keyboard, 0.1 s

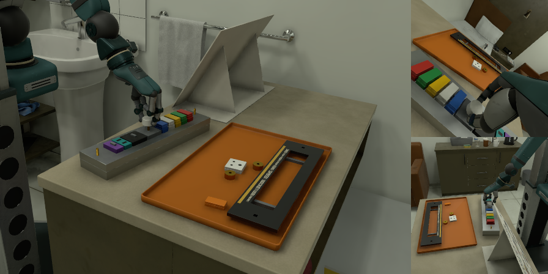R -117 396 923, 4 100 5, 82 -1 -57, 12, tips 15 29 124, 15 66 125, 7 45 63. Base. Camera 475, 3 43 90, 100 -6 0

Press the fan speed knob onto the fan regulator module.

> x12
